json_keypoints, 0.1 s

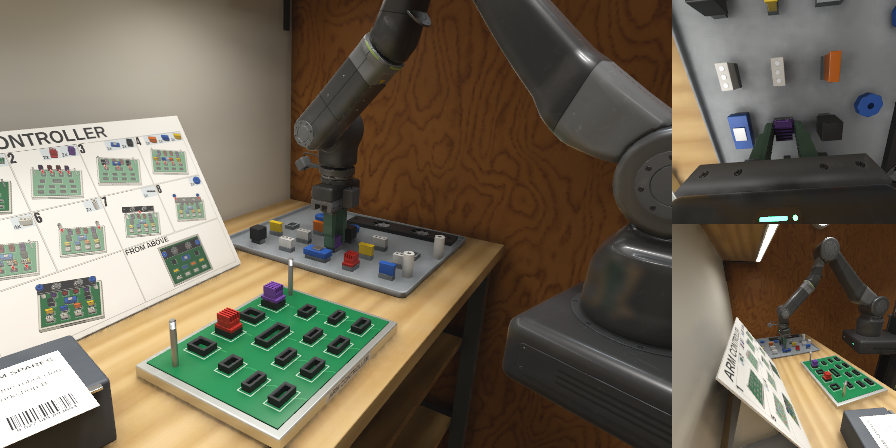R 614 41 28, 0 0 -100, 33 -94 0, 29. Base. Camera -105 638 375, 73 -61 -32, -63 -78 4
{"arm": {"points": [614.0, 40.8, 147.8, 606.0, 63.7, 27.8, 622.3, 17.6, 27.8]}, "base": [0.0, 0.0, 0.000]}

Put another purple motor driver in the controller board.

{"arm": {"points": [614.9, 41.0, 162.0, 611.8, 50.3, 42.0, 618.4, 31.5, 42.0]}, "base": [0.0, 0.1, 0.000]}
